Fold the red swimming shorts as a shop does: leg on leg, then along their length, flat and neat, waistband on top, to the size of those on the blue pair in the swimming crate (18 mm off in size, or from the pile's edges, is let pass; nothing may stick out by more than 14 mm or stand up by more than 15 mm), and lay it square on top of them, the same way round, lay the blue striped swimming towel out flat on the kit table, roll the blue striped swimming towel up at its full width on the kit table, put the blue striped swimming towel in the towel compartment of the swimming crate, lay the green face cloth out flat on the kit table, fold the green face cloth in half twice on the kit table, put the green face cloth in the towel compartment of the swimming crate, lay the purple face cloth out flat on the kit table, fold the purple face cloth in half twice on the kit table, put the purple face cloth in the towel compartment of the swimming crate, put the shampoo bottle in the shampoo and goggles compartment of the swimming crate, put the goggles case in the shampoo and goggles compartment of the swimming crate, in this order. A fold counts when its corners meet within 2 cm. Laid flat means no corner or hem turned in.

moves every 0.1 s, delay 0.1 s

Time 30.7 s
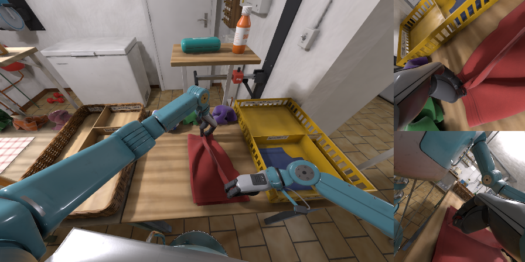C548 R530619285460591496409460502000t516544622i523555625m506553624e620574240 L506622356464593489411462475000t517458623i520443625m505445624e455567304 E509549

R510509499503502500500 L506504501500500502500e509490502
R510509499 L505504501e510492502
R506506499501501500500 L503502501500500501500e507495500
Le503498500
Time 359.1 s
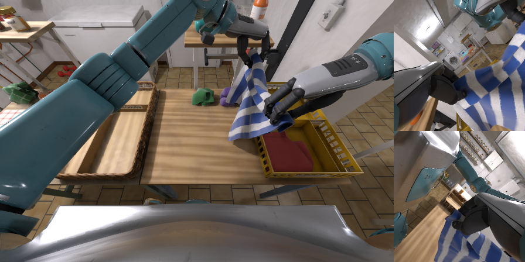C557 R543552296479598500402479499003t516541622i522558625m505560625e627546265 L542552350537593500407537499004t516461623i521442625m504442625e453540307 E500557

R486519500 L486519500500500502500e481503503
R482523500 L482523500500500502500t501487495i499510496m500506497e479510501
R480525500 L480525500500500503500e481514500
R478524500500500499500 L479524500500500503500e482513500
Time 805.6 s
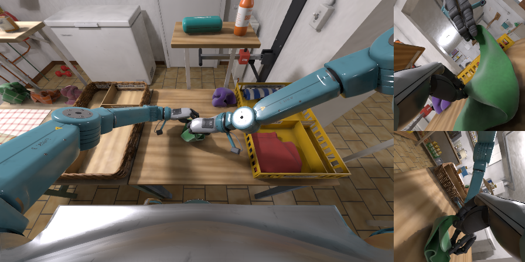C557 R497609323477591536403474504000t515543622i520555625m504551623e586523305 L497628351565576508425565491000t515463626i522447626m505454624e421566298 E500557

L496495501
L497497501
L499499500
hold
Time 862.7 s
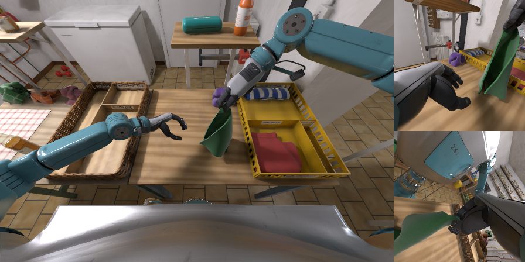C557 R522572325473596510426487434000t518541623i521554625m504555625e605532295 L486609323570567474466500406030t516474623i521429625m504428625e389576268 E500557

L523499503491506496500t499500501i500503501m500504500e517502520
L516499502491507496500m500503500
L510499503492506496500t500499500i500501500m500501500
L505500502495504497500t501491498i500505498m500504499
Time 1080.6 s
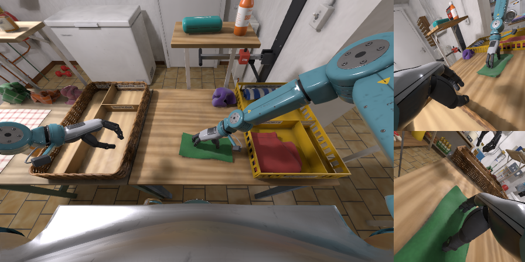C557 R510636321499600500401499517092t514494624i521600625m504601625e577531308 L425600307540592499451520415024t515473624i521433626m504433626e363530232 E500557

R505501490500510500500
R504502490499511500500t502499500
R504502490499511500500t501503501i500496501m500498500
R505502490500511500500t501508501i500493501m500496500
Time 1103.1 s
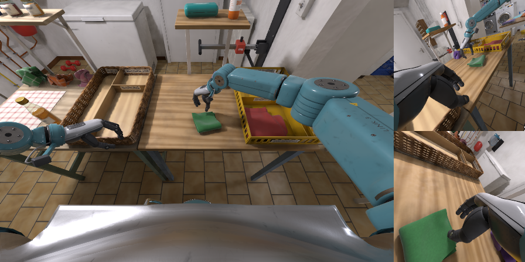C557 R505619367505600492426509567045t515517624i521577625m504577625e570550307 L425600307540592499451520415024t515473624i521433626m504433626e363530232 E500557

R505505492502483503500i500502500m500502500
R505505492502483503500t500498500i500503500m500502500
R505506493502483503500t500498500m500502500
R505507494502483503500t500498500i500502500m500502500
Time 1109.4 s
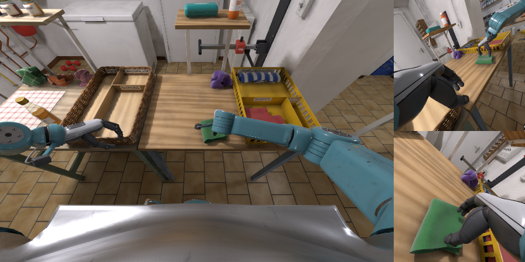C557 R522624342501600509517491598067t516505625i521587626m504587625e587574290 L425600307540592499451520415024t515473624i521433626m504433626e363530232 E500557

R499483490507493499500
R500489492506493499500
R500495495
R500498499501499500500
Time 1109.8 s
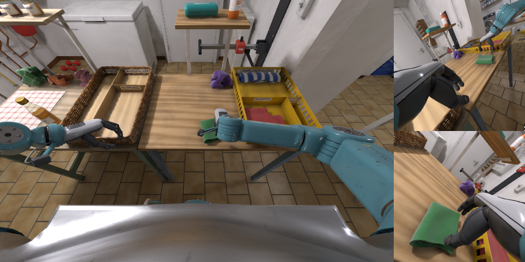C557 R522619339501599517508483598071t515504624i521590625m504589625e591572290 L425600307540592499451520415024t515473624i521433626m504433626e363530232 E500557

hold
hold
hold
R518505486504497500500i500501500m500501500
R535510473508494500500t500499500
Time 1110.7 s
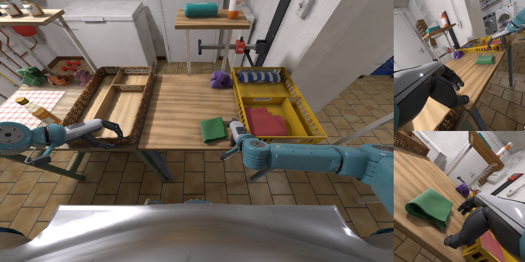C557 R538623327498595532497468595073t515503624i521591625m504591625e609571276 L425600307540592499451520415024t515473624i521433626m504433626e363531232 E500557

R516505486509493500500t500499500i500501500
R510503491508493500500
R505502496505495500500
hold
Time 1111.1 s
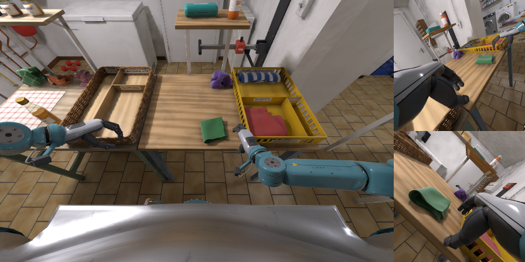C557 R544625322494590543487457589075t515502624i521592625m504592625e617568266 L425600307540592499451520415024t515473624i521433626m504433626e363530232 E500557

hold
hold
R490501513497500500500t500502500i500498500m500498500
R480503526493499499500t500504500i500496500m500497500
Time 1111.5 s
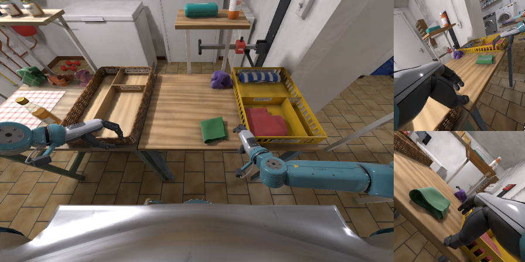C557 R544625322494590543487457589075t515502624i521592625m504592625e618567265 L425600307540592499451520415024t515473624i521433626m504433626e363530232 E500557

R477504531491499499500i500497500m500499500
R480504528491499499500t500509501i500495501m500498500e480500528
R483504523492499499500t500503500i500497500m500495500e482497525
R486505519492499499500t500504500i500497500m500498500
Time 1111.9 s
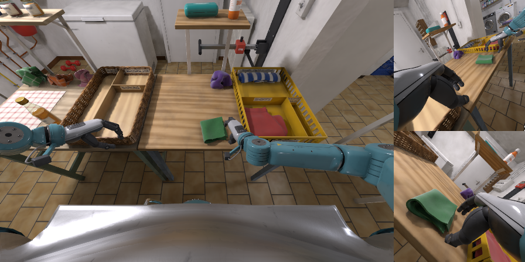C557 R535627334495595531485468594065t515509624i521587626m504590625e610569275 L425600307540592499451520415024t515473624i521433626m504433626e363530232 E500557

R490506514492499499500t500501500m500498500
R493507510492499499500t500502500i500497500m500495500
R497508506496499499500t500503500m500498500
R499509502t500501500m500498500
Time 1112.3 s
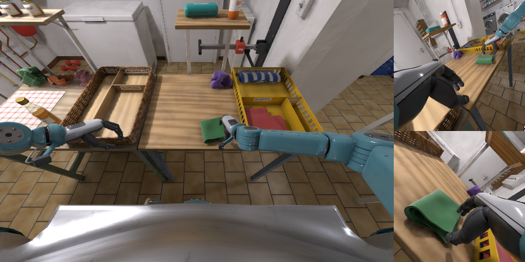C557 R531630339496598520483479596058t515511624i521584625m504585625e605568282 L425600307540592499451520415024t515473624i521433626m504433626e363530232 E500557

R501510500501499500500
R500510500t500504500i500497500m500498500
R500508500499499500500t500501500i500498500
R500506500498499500500t500502500i500498500
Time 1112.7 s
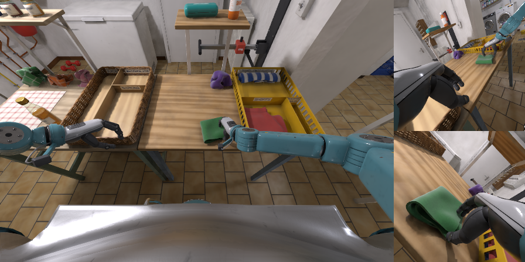C557 R531634340496598521482479596054t515513624i521581625m504583625e603569282 L425600307540592499451520415024t515473624i521433626m504433626e363530232 E500557

R500504501498500500500t500506500i500496500m500497500
R500503501498500500500t500510499i500493499m500496499
Rt500508499
R500502500499500500500i500496500
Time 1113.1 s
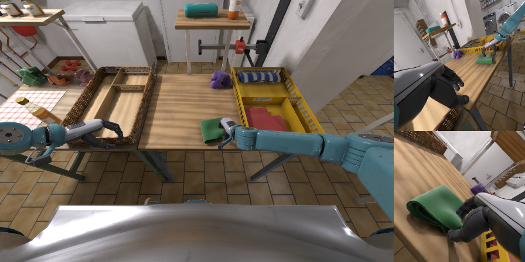C557 R531635340496598518481482596044t515519624i521577625m504580625e603569283 L425600307540592499451520415024t515473624i521433626m504433626e363531232 E500557

R500502499t500501500i500499500m500499500
R500502498500500500500t500497501i500500501m500499501
Rt500495501i500501501
R501502497m500497500
R501502497501499500500m500497500
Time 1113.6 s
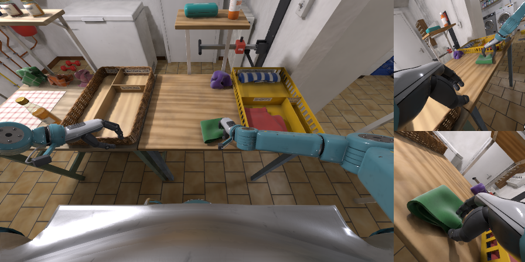C557 R531635340496598518481481596044t515519624i521577626m504580625e603569283 L425600307540592499451520415024t515473624i521433626m504433626e363531232 E500557

R501502497t500499500i500498499m500497500
Rm500498500
R500503498500500500500m500498500
Ri500497500
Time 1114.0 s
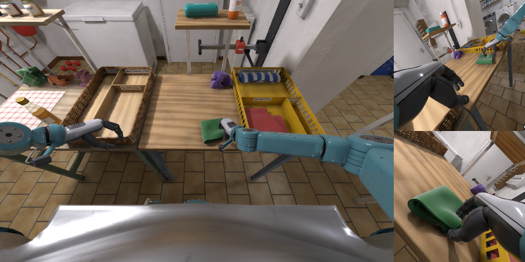C557 R531635339496598519480480596044t515518624i521577625m504577625e604570282 L425600307540592499451520415024t515473624i521433626m504433626e363530232 E500557

R500502498
hold
Rt500498500
hold
Ri500497500
R501502499499500500500t500496500i500499500m501501500
R501501499493500498500t500495501m501502500
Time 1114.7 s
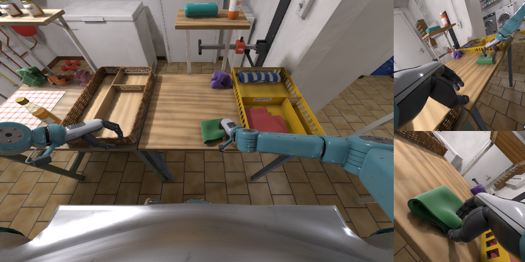C557 R531635339496598520480480596043t515518624i521576625m504576625e604570282 L425600307540592499451520415024t515473624i521433626m504433626e363530232 E500557

R500500500487500497500t500494501i500501500m500503500
R500498500485501497500t500494500i500502500m500504500e494485517
R500495500486501497500i500502500m500504500
R500493498t500499500i501503500m500505500
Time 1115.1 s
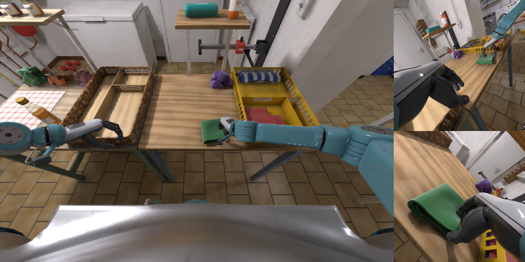C557 R531634338499600503481497598053t515512625i521579626m504579625e602566286 L425600307540592499451520415024t515473624i521433626m504433626e363530232 E500557

R501490497500499500500t500499500i500503500m500505500
R502488496504499501500i500503500
R502488495506500501500t500498500i500504500
R505489492508501502500i500502500
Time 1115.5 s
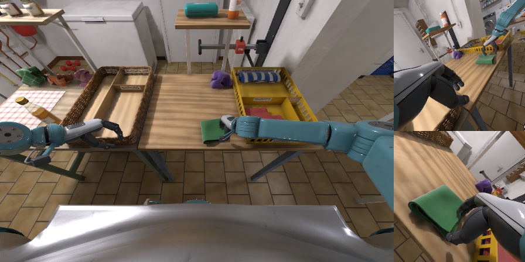C557 R532630337500600503480497598058t515511625i521583626m504584625e603563287 L425600307540592499451520415024t515473624i521433626m504433626e363530232 E500557

R509491488511501502500t500497500i500502500m500502500
R515492484512502502500i500502500
R518493480512502502500t500497500i500503500m500503500
R519494479512502502500
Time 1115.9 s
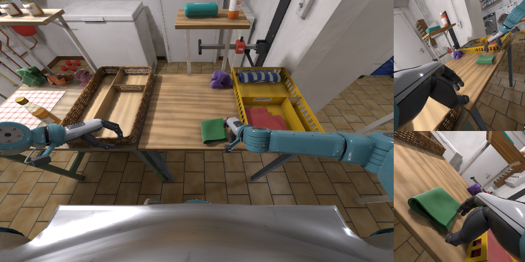C557 R536626332497598518483481597063t515508625i521586626m504586625e610564280 L425600307540592499451520415024t515473624i521433626m504433626e363530232 E500557

R518495480512502502500t500497500i500503500m500503500
R515496484513502502500t500497500e514501478
R511498488512501502500
R505500494507501501500
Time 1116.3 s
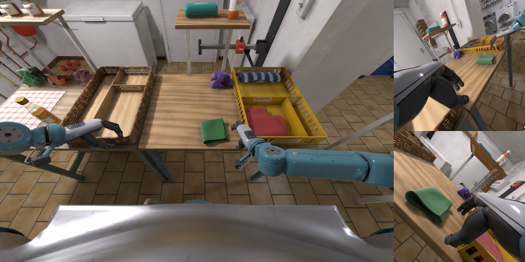C557 R543623325495593536486463592070t515505625i521589626m504589625e617565269 L425600307540592499451520415024t515473624i521433626m504433626e363530232 E500557

hold
hold
R500500500500500500500
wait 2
R496500506498494499500t500502500i500498500m500498500
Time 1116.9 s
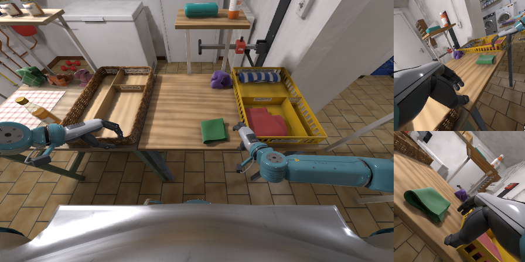C557 R544623324494591540487459590070t515504625i521589626m504589625e618566267 L425600307540592499451520415024t515473624i521433626m504433626e363530232 E500557

R492501512497488498500t500503500m500499500
R491501514496485498500t500501500m500498500
R491501513496484498500t500504500i500496500m500495500
R491501512496485498500
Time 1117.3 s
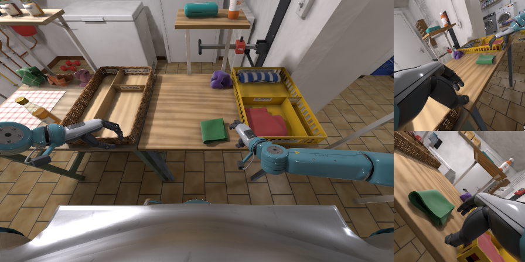C557 R541624328491593536473463589067t515506625i521588626m504588625e619563269 L425600307540592499451520415024t515473624i521433626m504433626e363530231 E500557

R492501512496485498500t500504500i500496500m500495500
R492502511496485498500t500504500i500497500
R493502510496485498500t500502500m500499500e497485514
R494503509496485498500t500506500i500496500m500498500e496484516
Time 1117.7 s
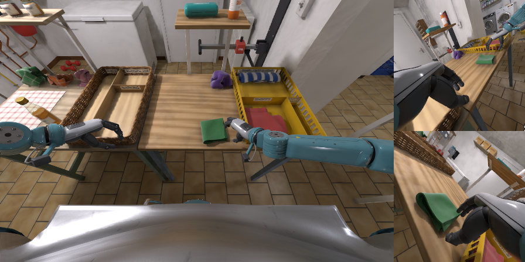C557 R537624332487595528453470583058t515510625i521583626m504582625e618558274 L425600307540592499451520415024t515473624i521433626m504433626e363530232 E500557

R494503508496485498500t500503500i500496500m500495500e495483516
R494504507496485498500t500504500i500496500e493483517
R495503506496485498500m500499500e491480519
R496504505496485498500t500507499i500495499m500499499e489478521
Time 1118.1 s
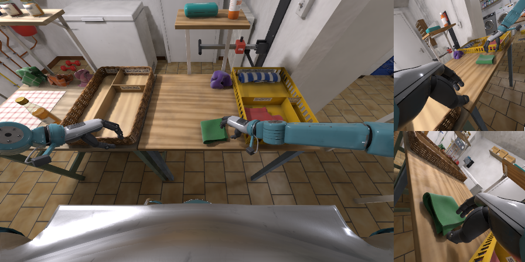C557 R535626335485597519435476572049t515514625i521579626m504578625e616551281 L425600307540592499451520415024t515473624i521433626m504433626e363530232 E500557

R497505504497486499500t500503500i500496500m500496500e487479520
R498508503500492502500i500498500m500498500
R499512501503498504500t500505500i500496500m500497500
R499515500504500505500t500503500i500498500m500497500
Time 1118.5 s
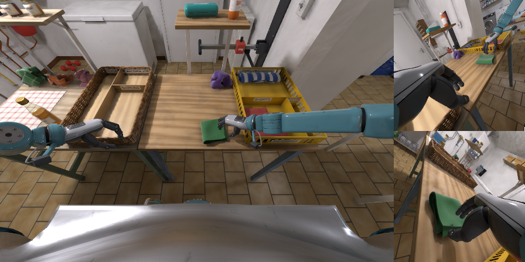C557 R533628337482598513422478559042t515518624i521575625m504576625e612545287 L425601307540592499451520415024t515473624i521433626m504433626e364531232 E500557

R500514500504501505500i500498500m500499500
R501511500501501502500m500499500
R501508500499500499500t500503500i500498500
R499505501498500497500t500507499i500496499m500498500
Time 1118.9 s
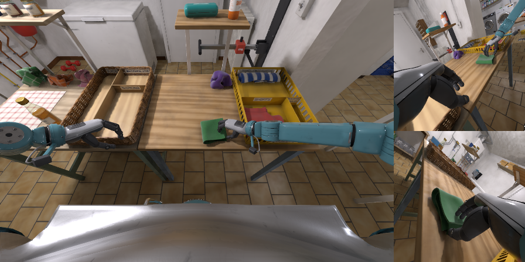C557 R533634337477596517424471559037t515521624i521572625m505574625e612555282 L425601307540592499451520415024t515473624i521433626m504433626e363531232 E500557

R499504501498500497500t500510498i500494499m500497500
R500502500498500498500t500506499
R501502500499501499500t500502500i500497500
R501502499500503500500t500498500i500499500
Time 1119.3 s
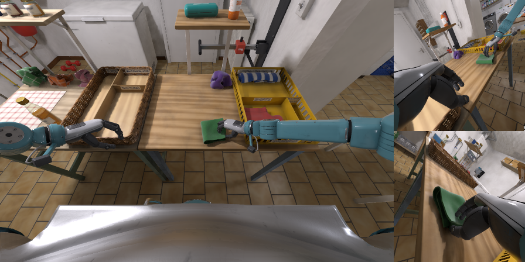C557 R533635337480597515423476559026t515529623i521569625m505571625e611553285 L425601307540592499451520415024t515473624i521433626m504433626e363531232 E500557

R501502499501504500500t500496501i500501500
R502502499501505500500t500495501
R503502500501506501500m500498500
R503501500500506501500
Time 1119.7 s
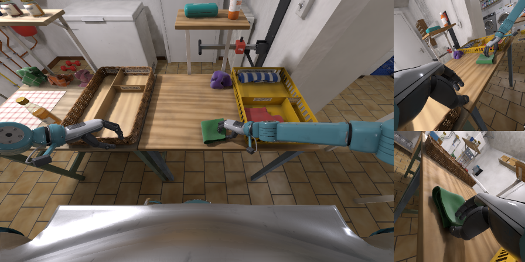C557 R533635337481597517426474562029t515526624i522569625m505572625e612556283 L425601307540592499451520415024t515473624i521433626m504433626e363531232 E500557

R503501500500506500500t500500501i500499501
R503502500501506500500t500503500i499500501m500499500
R503502500501506501500t501508498i499497499m500498499
R503501500501506501500t501513497i499493498m500495499
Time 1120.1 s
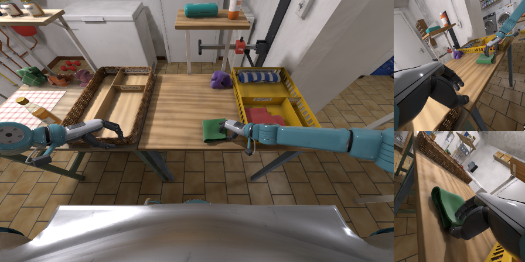C557 R534635337481596519432473568030t515525625i521569626m505571625e613560279 L425601307540592499451520415024t515473624i521433626m504433626e363531232 E500557

R502501500501506500500
hold
Rt500502500
Rt500499500i500499500
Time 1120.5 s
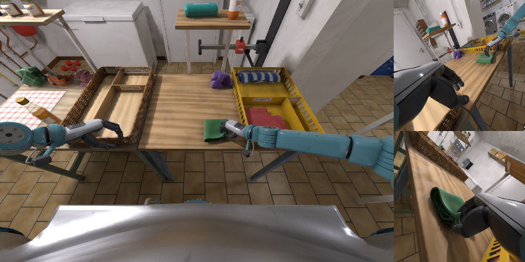C557 R534635337481596522437471572015t516536622i521565624m505568625e614563277 L425601307540592499451520415024t515473624i521433626m504433626e363531232 E500557

Rt500498500
Rt499497501i500500501
hold
Rt500498501i500501500
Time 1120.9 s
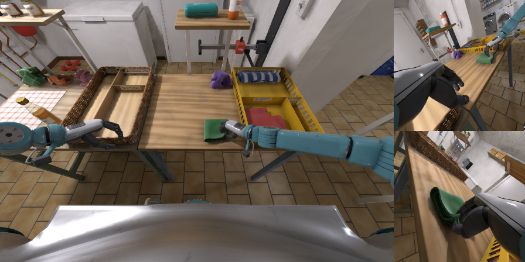C557 R534635337481596522437471572018t516534623i521565625m505567625e614563277 L425601307540592499451520415024t515473624i521433626m504433626e363531232 E500557

R501502500m500499500
Rt500499500
hold
Rt500499500
R501501499497500498500t500498501i500502501m500500501
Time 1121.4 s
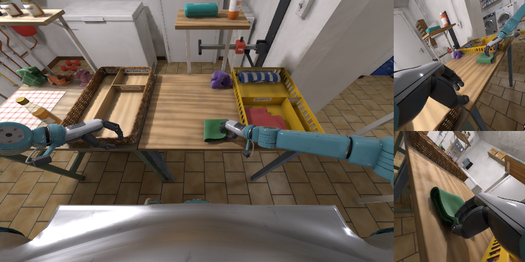C557 R534635337481596522437471572021t515531624i521565624m505567625e614563277 L425601307540592499451520415024t515473624i521433626m504433626e363531232 E500557

R502500499494500495500t500495501i500503501m500501501
R502500499493499494500t500491500i500506500m500505500
R502500499492499494500t500496500i500502500m499500500
R502499499492499494500t500493500i500507501m499505500
